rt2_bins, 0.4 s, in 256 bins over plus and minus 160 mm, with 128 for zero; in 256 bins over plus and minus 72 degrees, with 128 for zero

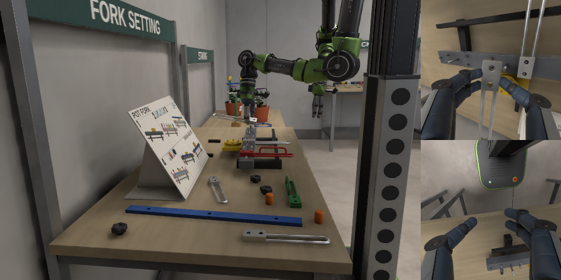R 119 -199 132, 10 10 -99, 0 100 10, 45, tips 0 -32 146, 12 30 147, -12 31 146. L 423 33 155, -1 -40 -92, 11 91 -40, 24, tips 0 20 144, 12 -21 146, -12 -21 145. Base. Camera 368 1350 396, 16 -96 -24, -99 -16 -4

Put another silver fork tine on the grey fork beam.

0 128 128 128 128 128 128 162 128 128 128 128 128 128 128 128 128 130 115 124 125 133 178 237 128 128 128 128 128 128 128 128 128 128 128 128
